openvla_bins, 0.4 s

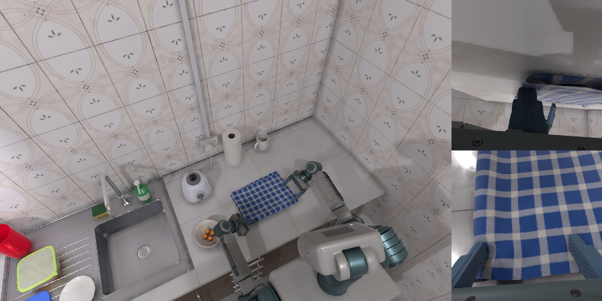R 363 241 1511, -56 71 44, -41 -69 59, 97. L 142 385 1415, 77 1 64, -48 -65 58, 0. Camera 2236, -8 -63 -77

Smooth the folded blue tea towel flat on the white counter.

124 122 134 128 128 128 225 128 128 128 128 128 128 1
